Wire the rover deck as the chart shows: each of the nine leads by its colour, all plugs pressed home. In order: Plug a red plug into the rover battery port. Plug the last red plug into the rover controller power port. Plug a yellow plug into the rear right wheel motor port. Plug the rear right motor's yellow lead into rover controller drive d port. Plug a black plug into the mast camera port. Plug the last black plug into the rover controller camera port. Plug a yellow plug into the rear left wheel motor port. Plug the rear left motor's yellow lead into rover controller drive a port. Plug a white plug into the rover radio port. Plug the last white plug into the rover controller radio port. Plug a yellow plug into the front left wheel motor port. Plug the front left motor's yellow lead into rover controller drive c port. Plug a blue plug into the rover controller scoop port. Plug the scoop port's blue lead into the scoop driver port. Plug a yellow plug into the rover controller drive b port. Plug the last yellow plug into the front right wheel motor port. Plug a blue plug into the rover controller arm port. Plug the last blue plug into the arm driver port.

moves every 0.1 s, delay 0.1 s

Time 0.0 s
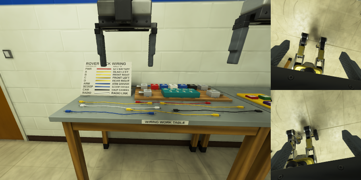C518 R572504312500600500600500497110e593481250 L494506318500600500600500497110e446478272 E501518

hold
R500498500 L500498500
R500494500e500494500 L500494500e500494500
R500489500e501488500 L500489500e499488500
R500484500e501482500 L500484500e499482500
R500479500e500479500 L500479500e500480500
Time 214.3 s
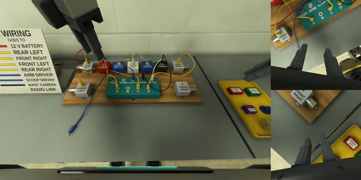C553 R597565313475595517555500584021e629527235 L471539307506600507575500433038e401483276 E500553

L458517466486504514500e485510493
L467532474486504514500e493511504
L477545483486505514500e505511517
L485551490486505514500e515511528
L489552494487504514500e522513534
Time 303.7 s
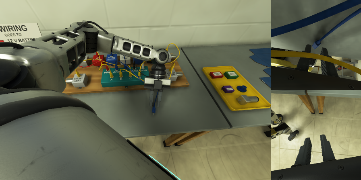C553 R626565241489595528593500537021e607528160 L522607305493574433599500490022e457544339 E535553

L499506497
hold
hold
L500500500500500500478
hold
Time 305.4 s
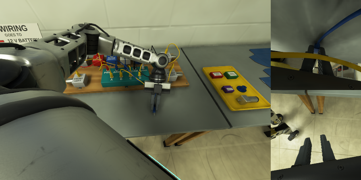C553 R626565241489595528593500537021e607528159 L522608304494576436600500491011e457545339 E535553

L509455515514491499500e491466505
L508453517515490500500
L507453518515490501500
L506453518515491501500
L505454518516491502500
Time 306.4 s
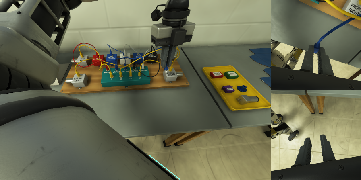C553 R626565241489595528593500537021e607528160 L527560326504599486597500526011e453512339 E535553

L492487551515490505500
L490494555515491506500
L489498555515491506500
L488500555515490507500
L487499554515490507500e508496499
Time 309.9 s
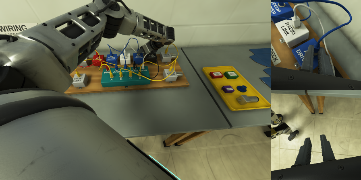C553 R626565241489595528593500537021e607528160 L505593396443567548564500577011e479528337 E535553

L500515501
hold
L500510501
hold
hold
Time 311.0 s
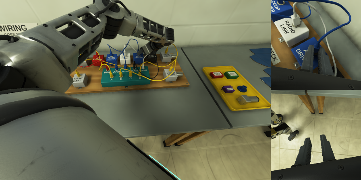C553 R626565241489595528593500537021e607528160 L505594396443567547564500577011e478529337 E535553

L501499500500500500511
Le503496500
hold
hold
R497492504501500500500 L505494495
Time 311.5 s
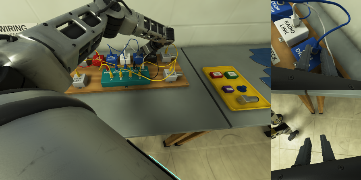C553 R626565241489595528593500537021e607528160 L505594396443567548564500577022e479528337 E535553

R492478511502500501500 L514483488
R487466518503500502500 L523472481500500500503
R484459523504501502500 L528467477
R481459527505501502500 L530464476499501499503
R477464532505500502500 L530463477498504498500
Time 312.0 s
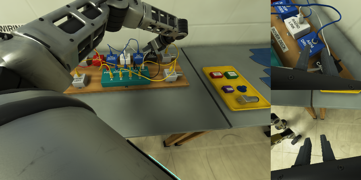C553 R620550250487593533593500536021e610525165 L516582387444568548565500576028e483523336 E535553

R474474537505500502503 L526462482496508496504e502474495
R471485542505500502500 L520461487494512494500e491471498
R468492544505500502500 L512459490492514493504e480471501
R468497545505501502500 L504458492491515493500e474473502
R472500539504501502500e505488527 L500463494492513494503
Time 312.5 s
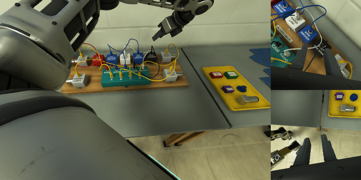C553 R605540271484590542593500536024e617520181 L527560379460577549578500562036e481509334 E535553

R478500529503500501500e500479517 L498472495494510496500
R484499523503500501500e495468508 L497479495495507497500
R486499520503500501500e492464506 L497481495496506497500
R485499522503500501500e490463509 L495480494495507497504
R478500531504500501500e485455519 L488477487493511497500
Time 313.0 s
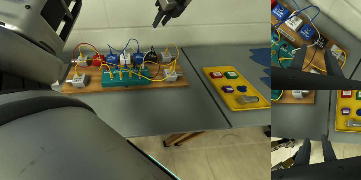C553 R594539286482587546594500535024e616507190 L525546376475585547588500548043e470500334 E535553

R472500540505501501500e479450530 L480475479491514496503
R469500543505501501500e476454537 L473481473490515496500
R469502544505501502500e474463540 L469490468489515497504
R470511543505501502500e475472542 L467496466489515498500
R471520540505500502500e477481543 L465498465488515498500
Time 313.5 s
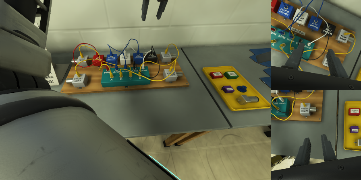C553 R579540308481582553594500534024e605483207 L513536362492593536597500523050e449497334 E535553

R475530534505500502500e480490541 L463499464488515499500
R480536527505500502500e483497537 L462499463488515500500
R485534520504500502500e487502532 L461498462488515500500
R489528514503500502500 L460497463488514501500
R493516507502500501500 L460495464488514502500
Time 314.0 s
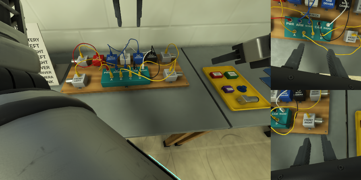C553 R569556323479577560594500533024e595478227 L492535343502599517600499495050e425503330 E535553

L462492466489514502500
L467490471491512502500
L474490478493509502500e486503490
L486493489495505502500e492499494
hold
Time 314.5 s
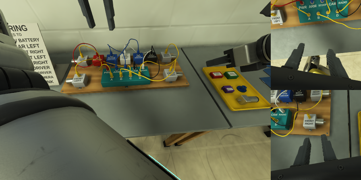C553 R568558324479576561594500533024e594479231 L475531328501600501596499473050e411509324 E535553

R500501500
hold
hold
hold
hold
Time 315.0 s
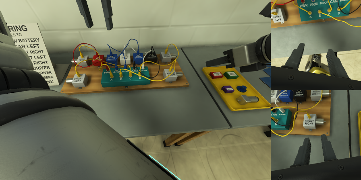C553 R568559324479577561594500533024e594479231 L475531328500600500596500473050e411509323 E535553

hold
hold
hold
hold
hold
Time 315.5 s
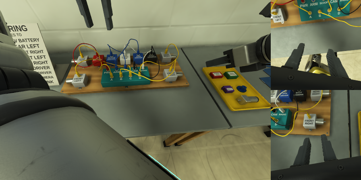C553 R568559324479577561594500533024e594479231 L475531328500600500596500473050e411509323 E535553

done
